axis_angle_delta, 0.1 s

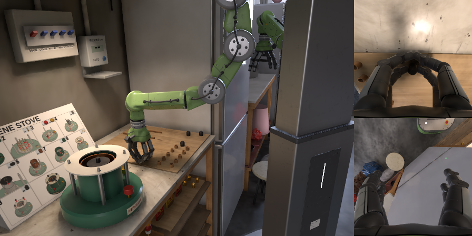R 466 -295 318, 0 0 -100, 0 100 0, 126, tips 18 -74 147, 18 74 147, -18 74 147, -18 -74 147. L 303 485 26, 0 0 -100, 77 64 0, 0, tips 19 7 143, 18 -5 142, -18 -16 146, -18 15 146. Base. Camera -659 726 542, 87 -37 -33, -41 -91 -4

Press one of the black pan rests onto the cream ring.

right position: 0.0 0.0 0.0; rotation: -0.53 -0.84 -0.01 0.1
left position: 0.0 0.0 0.7; thumb: 0.0 -0.5 -0.2; index: 0.0 0.6 -0.3; middle: 0.0 1.9 -0.8; ring: 0.0 -1.9 -0.8
base: 0.0 0.0 0.0
